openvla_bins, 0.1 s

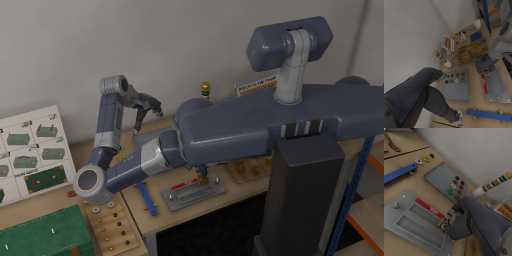R 31 174 1744, 1 75 66, -44 -59 68, 4, tips 15 33 124, 16 59 125, 7 45 63, -10 42 56, -22 42 51. L -146 -16 1594, 0 75 66, -62 52 -59, 96, tips 15 12 123, 21 -106 124, 4 -106 125, -13 -107 122, -28 -104 102. Base. Camera 2147, 0 -75 -66

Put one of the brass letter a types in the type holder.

128 129 130 128 128 128 0 128 128 128 128 128 128 128 128 128 128 128 128 128 128 128 128 128 128 128 128 128 255 128 128 128 128 128 128 128 128 128 128 128 128 128 128 128 128 128 128
